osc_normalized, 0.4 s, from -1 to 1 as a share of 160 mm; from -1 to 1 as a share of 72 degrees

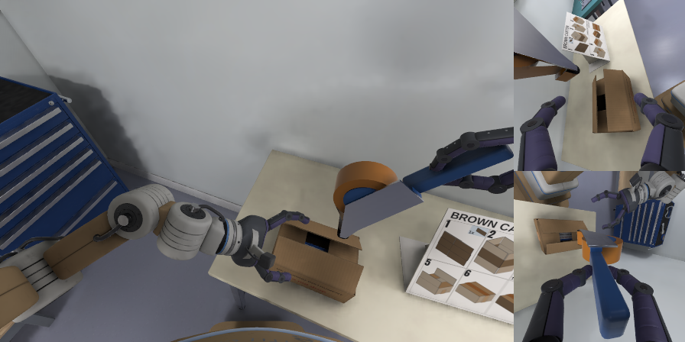R 309 -285 526, 26 60 -75, 29 70 66, 16, tips 0 -16 146, 0 16 147. L 274 -80 322, 11 -80 -59, -75 32 -57, 105, tips 0 61 146, 0 -61 146. Base. Head 0 50. Camera 91 -3 788, 64 0 -77, 0 -100 0

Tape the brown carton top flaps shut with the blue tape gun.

[0.001, 0.001, -0.224, 0.000, 0.000, 0.000, 0.99, 0.000, 0.000, 0.000, 0.000, 0.000, 0.000, -0.002, -0.002, -0.227, 0.000, 0.000, 0.000, -0.68, 0.000, 0.000, 0.000, 0.000, 0.000, 0.000, 0.000, 0.000, 0.000, 0.000, 0.000]
